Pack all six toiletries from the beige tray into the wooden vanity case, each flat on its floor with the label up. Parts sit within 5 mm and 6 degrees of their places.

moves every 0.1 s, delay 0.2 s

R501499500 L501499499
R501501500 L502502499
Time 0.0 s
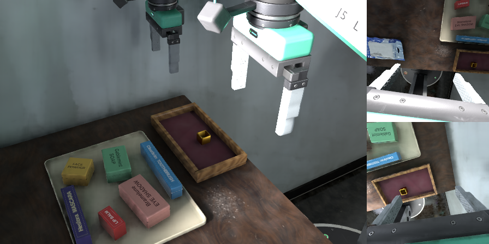C537 R488607453500600500461500592110e565559506 L526578362500600500461500592110e577543286

R502508499e499509499 L502508500e500509500
R502516499e499518499 L502516500e499517500
R501522499e499523499 L501522500e500522500
R500524500e499522498 L500524499e501522500
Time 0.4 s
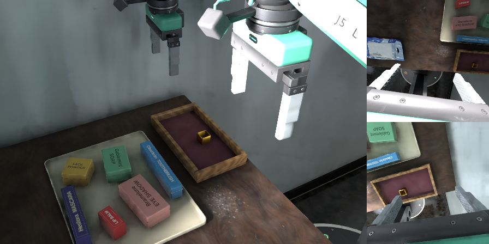C537 R488611453500600500461500592110e565562506 L527582362500600500461500592110e577547286

R501523500e499521499 L501523499e501521500
R502520499e499520499 L502521500e500520500
R502518499e499520499 L502519500e500520500
R501516500e499520499 L502517499e499519500
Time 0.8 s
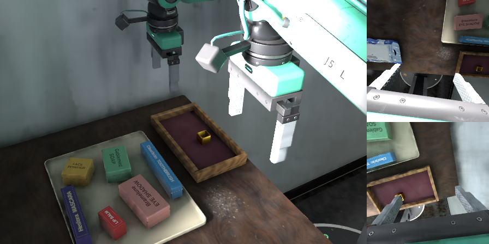C537 R488621454501600500461500592110e565569506 L526591362501600500461500592110e577554286

R501511500e498519500 L501512499e497517500
R501505499
hold
hold
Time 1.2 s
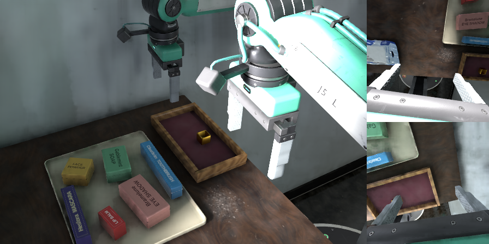C537 R488627453500600500461500592110e565578506 L526598362500600500461500592110e577563286

hold
hold
R500499497500503500500
R498500494500506500496
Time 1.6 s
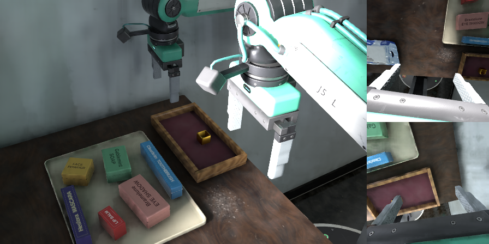C537 R488627453500600500461500592110e565578506 L526597362500600500461500592110e577563286

R495500491500510500500
R493501487500513500497
R492501484500516501500
R492501483500517500497
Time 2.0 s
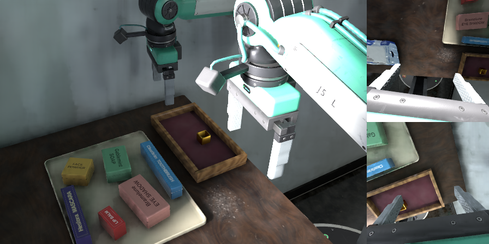C537 R486627451501600500472501596103e564580503 L526598362500600500461500592110e577563286

R492501483500518500500
R491501483500518500496
R491501484501517500500
R491501483501517501497
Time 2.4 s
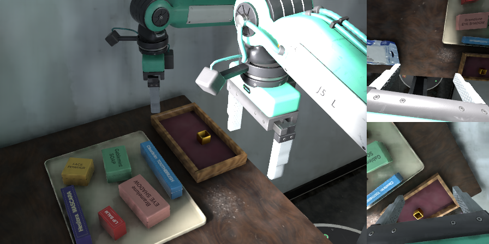C537 R482629443501600499502501600096e561586490 L526598362500600500461500592110e577563286

R492501483500518501500
R491500483500518500497
R491501483500517500500
R491501483500517501497
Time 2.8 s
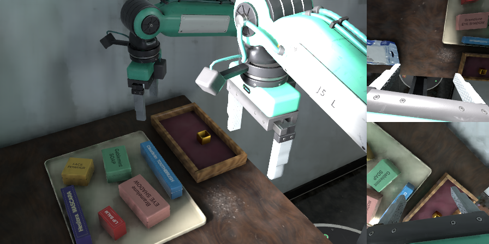C537 R478629436500600500525500597090e559589481 L526598362500600500461500592110e577563286

R491502483500518501500
R491501483500518500497
R491501483500517500500
R491502483500517501496
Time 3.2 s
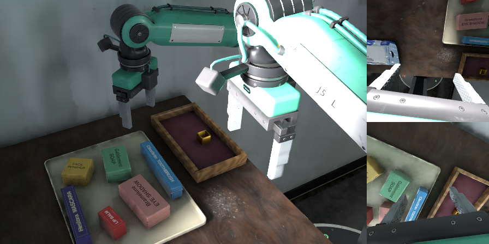C537 R473631429500600500550500587084e556591470 L526598362500600500461500592110e577563286

R491502483500518501500
R492501483500518500497
R491500483500517500500
R491500483500517500497
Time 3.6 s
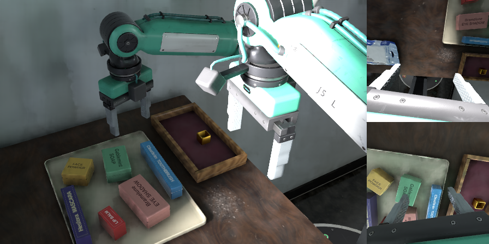C537 R469632421500600500571500570077e554592459 L526598362500600500461500592110e577563286

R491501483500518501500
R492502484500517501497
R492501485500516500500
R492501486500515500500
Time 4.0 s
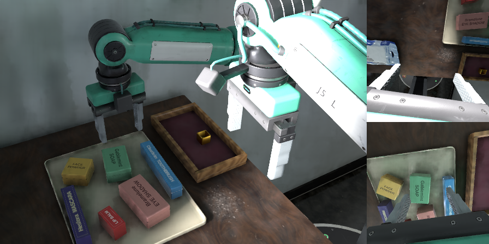C537 R464633413500600499589500546071e551591446 L526598361500600500461500592110e577563286

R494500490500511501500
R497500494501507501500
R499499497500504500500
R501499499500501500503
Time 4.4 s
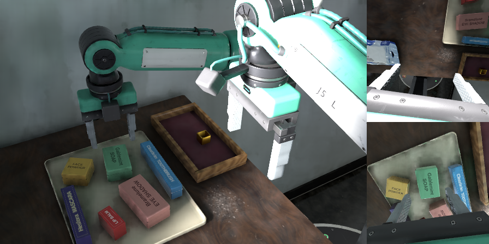C537 R461633409500600500595500530071e549589439 L526598361500600500461500592110e577563286

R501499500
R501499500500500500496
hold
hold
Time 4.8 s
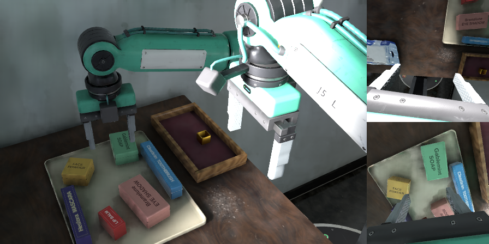C537 R461633408500600500596500529073e548589439 L526598361500600500461500592110e577563286

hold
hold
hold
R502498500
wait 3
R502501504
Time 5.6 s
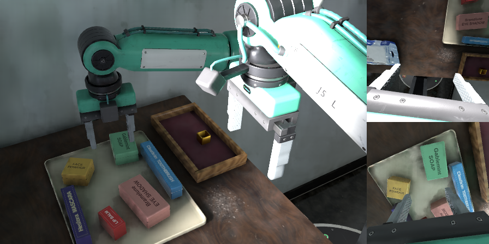C537 R461633408500600500596500529070e549589439 L526598361500600500461500592110e577563286

R502502508500499500503
R503504514
R504506518500499500494
R505508521
R505509523
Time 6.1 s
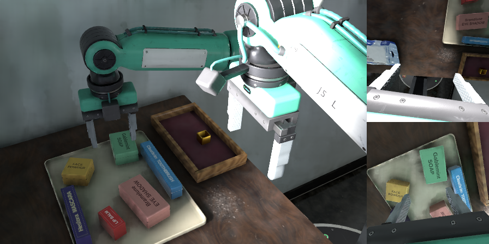C537 R462635412500600500595500530073e550590442 L526598361500600500461500592110e577563286

R504512521500499501500e504504516
R504516518
R503518511
R502519504
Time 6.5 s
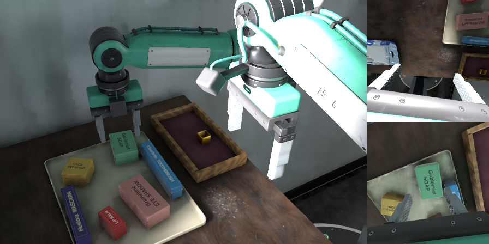C537 R463639421500600500595500531067e553592447 L526598361500600500461500592110e577563286

R501515501
R501509500
R501504499
hold
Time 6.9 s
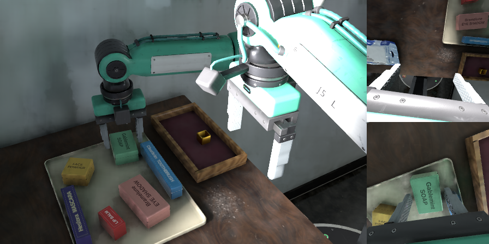C537 R464647424500600500595500531067e554592449 L526598361500600500461500592110e577563286

hold
R501498500
hold
hold
R501499500500500500460
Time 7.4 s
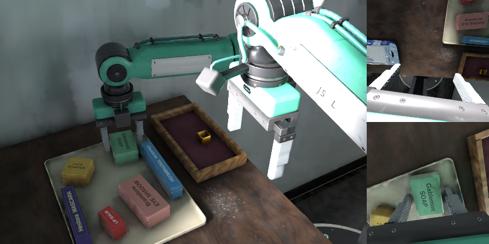C537 R464648424500600500595500531067e554592449 L526598361500600500461500592110e577563286

R501499500500500500460
R501499500500500500460
R501499500500500500490
R501499500500500500490
R501499500500500500490
hold
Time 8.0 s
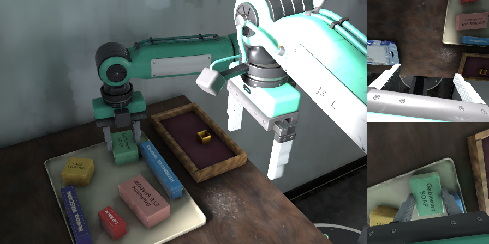C537 R464648424500600500595500531054e554592449 L526598361500600500461500592110e577563286

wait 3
R501493500
R502485501
R502475500
R505469500500499500500
R515470499500498500500
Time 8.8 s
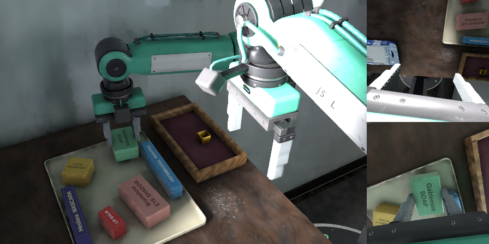C537 R464644424500600500595500531054e554592449 L526598361500600500461500592110e577563286

R527478499500498500500
R536487499500497500500
R540495499500496500500e530506509
R541499499500496499500
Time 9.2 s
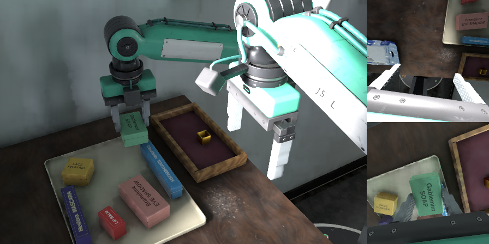C537 R474633423499600500594501534054e562595451 L526598361500600500461500592110e577563286

R541499499500497499500
R541499498500497500500
R542499498500496500500
R542500498500496500500
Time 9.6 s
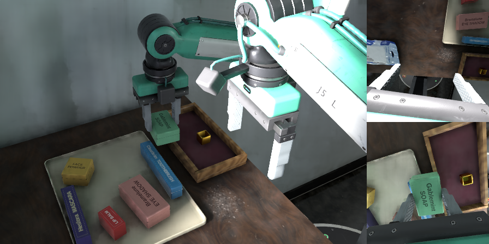C537 R492633423500600500592501539054e577597455 L526598362500600500461500592110e577563286

R541500499500496500500e532499511
R541500499500496499500
R540500499500497499500
R537504499500497500500
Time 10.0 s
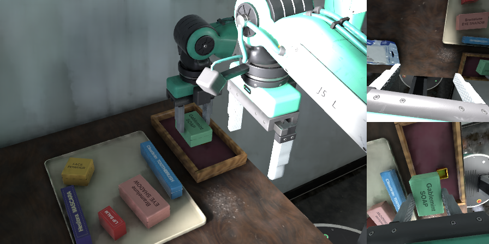C537 R510633422500600500589500545054e593596459 L526598361500600500461500592110e577563286

R531509499500497500500
R518512499
R506512499
R501508500
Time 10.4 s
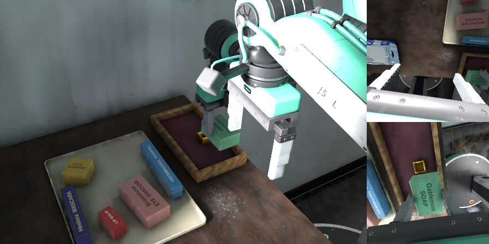C537 R522636422500600500588500548054e604595462 L526598361500600500461500592110e577563286

hold
hold
hold
R500500501
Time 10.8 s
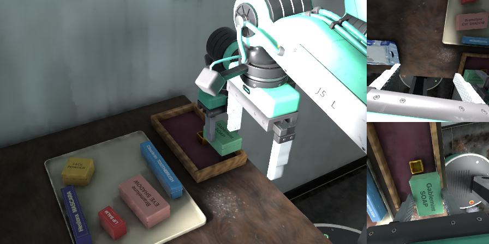C537 R522639422500600500588500548054e605594462 L526598361500600500461500592110e577563286

R499501501
R500502500
R500503500
R501504500
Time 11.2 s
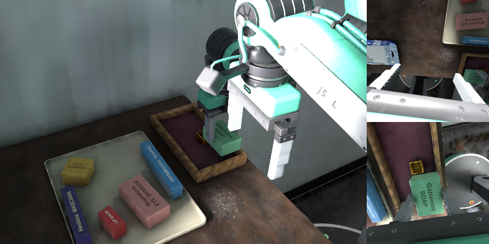C537 R522639422500600500588500548054e605594462 L526598361500600500461500592110e577563286

R501503500
R501503500
R501504500e497501503
R501504500
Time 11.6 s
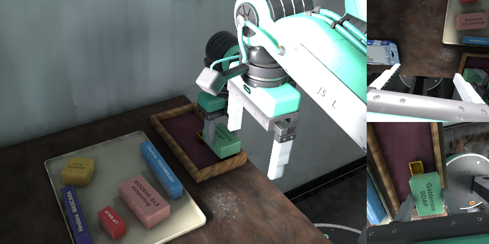C537 R522642422500600500588500548054e605594462 L526598361500600500461500592110e577563286

R501503500
R501503500
R501504500
R501504500
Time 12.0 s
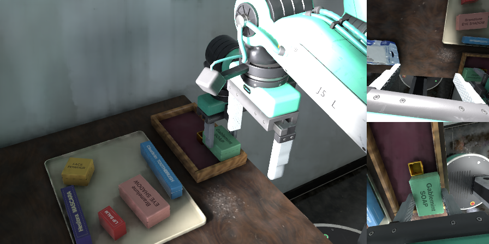C537 R522643422500600500588500548054e605595463 L526598361500600500461500592110e577563286

R501504500
R500503500
R500502500
R501501500
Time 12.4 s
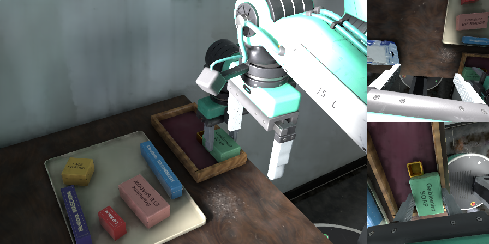C537 R522646422500600500588500548054e605595463 L526598361500600500461500592110e577563286

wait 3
R501500501
R502501501
hold
R501499500
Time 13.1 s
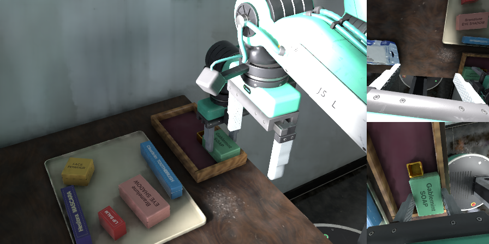C537 R522646422500600500588500548054e605595463 L526598361500600500461500592110e577563286

R501499500
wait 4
R501499500500500500514
R501499500500500500510
hold
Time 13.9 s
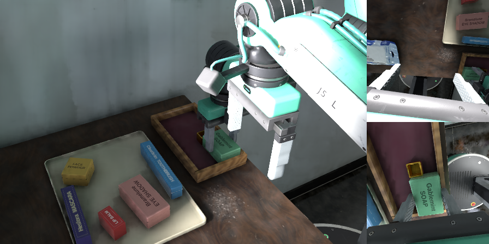C537 R522646422500600500588500548066e605595463 L526598361500600500461500592110e577563286

hold
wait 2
R501493501
R501484500
R496474499500498500500
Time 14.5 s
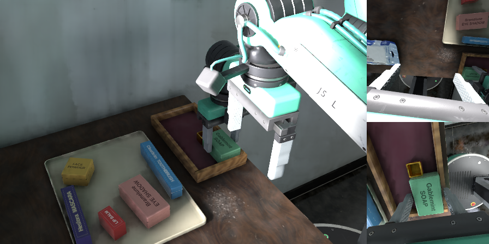C537 R522646422500600500588500548064e605595463 L526598361500600500461500592110e577563286

R489469497500496500500
R475477494500491500500
R462490490500487500504
R456497489500485500500
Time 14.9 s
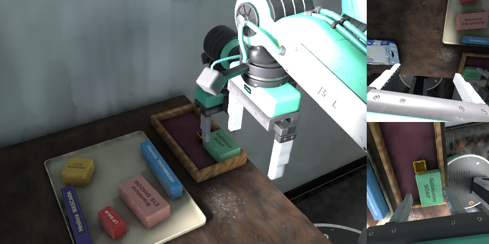C537 R520636421500600500586500551064e602595462 L526598361500600500461500592110e577563286

R455498489500484500500e447501500
R455498490500484500500
R456499490500484500500
R456499490500484501500
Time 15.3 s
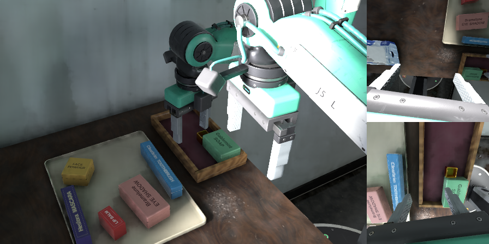C537 R499634416500600500571500570068e575597461 L526598361500600500461500592110e577563286

R455499490500484501500
R455498490499484500503
R454498489499484500500
R455498489500485501495
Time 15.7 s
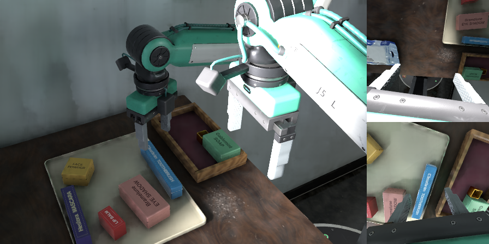C537 R479634412500600500552499585070e555593458 L526598361500600500461500592110e577563286

R456498489500485501496
R455499490499484500500
R456500489499484500500
R460503490500486501500
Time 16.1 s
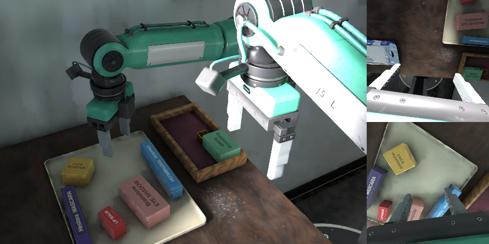C537 R461634407500600500533499594066e541587454 L526598361500600500461500592110e577563286

R466507491500488501500
R481511495500493501500
R495512498
R502508499
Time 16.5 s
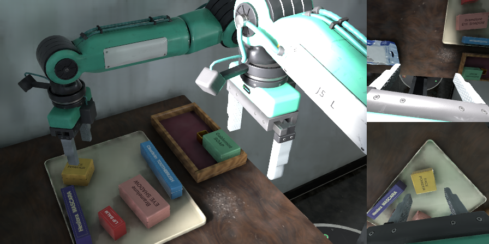C537 R443636403501600500512500599067e525577447 L526598361500600500461500592110e577563286

R502502500
hold
hold
R501502499
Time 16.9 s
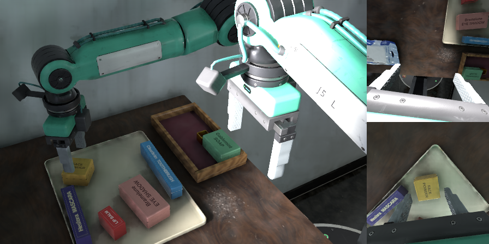C537 R441640403500600500510500599067e524576446 L526598362500600500461500592110e577563286

R501504499
R501508500
R501511500
R501513500
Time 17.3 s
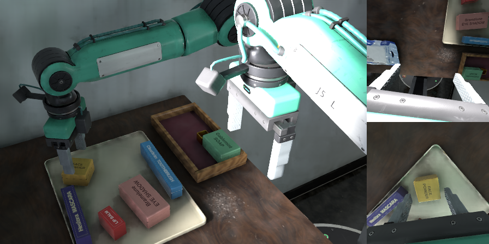C537 R441641403500600500511500599067e524576446 L526598361500600500461500592110e577563286

R501512499
R501509499
R502505500
R502502500
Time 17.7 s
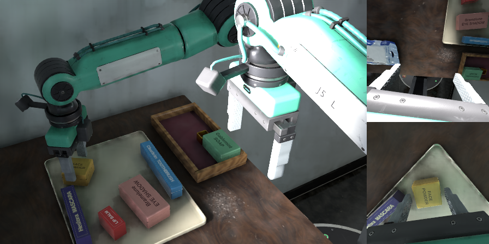C537 R441647403500600500510500599067e523576444 L526598361500600500461500592110e577563286

hold
R501499500
hold
R501499501500499500460
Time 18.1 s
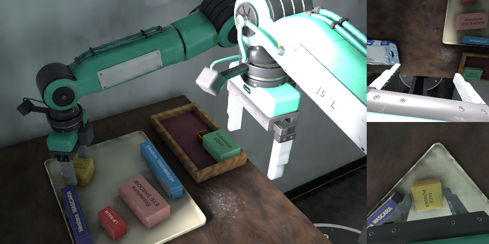C537 R441649402500600500510500599067e523576444 L526598361500600500461500592110e577563286

R501499501500499500460
R501498500500500500460
R501498500500500500490
R501499500500500500490
R502499500500500500490
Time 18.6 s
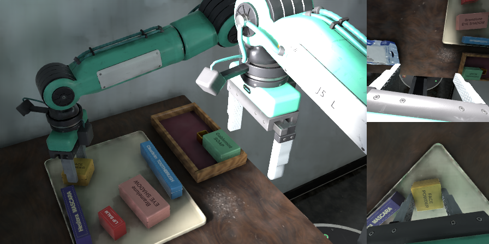C537 R441649403500600500510500600054e523576444 L526598361500600500461500592110e577563286

hold
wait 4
R501492500
R501485500
R502475500
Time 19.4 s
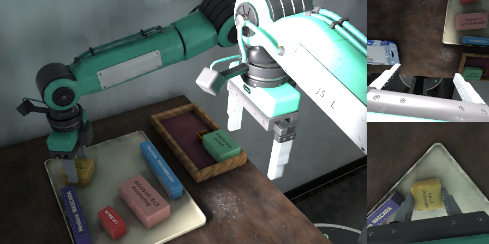C537 R441648403501600500510500600054e523576444 L526598361500600500461500592110e577563286

R505469500
R515469502500497500500
R527476504500493500500
R537487505500491500500e521514523
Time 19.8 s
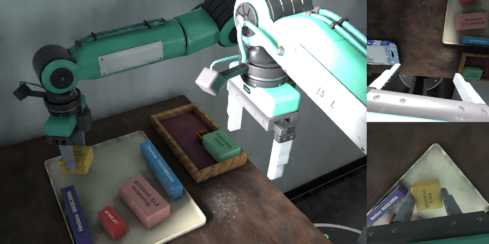C537 R444636403500600500508500600054e526578448 L526598361500600500461500592110e577563286

R541495505500490500500
R542499506500490499500
R542500505500490499500
R542500506500490499500
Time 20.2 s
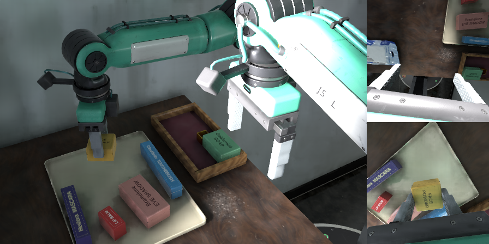C537 R458633405499600500496500600054e534583456 L526598362500600500461500592110e577563286

R543500506500490499500
R543499505500489500500
R542499505500489500500
R542499505500490499500
